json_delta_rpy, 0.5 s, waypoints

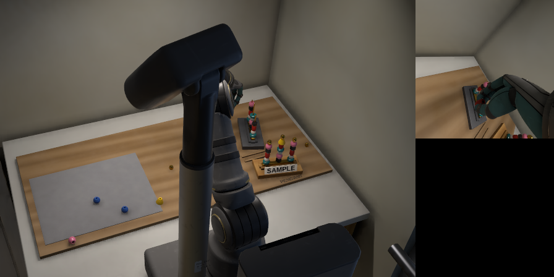R 555 -207 150, 0 1 -100, 34 -94 0, 7, tips 13 29 104, 20 48 105, 6 49 106. Base. Camera -589 386 1160, 68 -31 -67, -38 -92 5

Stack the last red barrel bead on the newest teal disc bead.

{"arm": {"position": {"x": -10.8, "y": -76.9, "z": 20.4}, "rotation": {"roll": -0.4, "pitch": -0.1, "yaw": -12.6}, "grip": 0.00, "thumb": {"thumb_x": -0.1, "thumb_y": 3.0, "thumb_z": -1.1}, "index": {"index_x": -0.5, "index_y": -3.7, "index_z": -0.7}, "middle": {"middle_x": -0.5, "middle_y": -1.8, "middle_z": -1.2}}, "base": {"forward": -0.2, "left": 0.0, "turn_left": 0.0}}
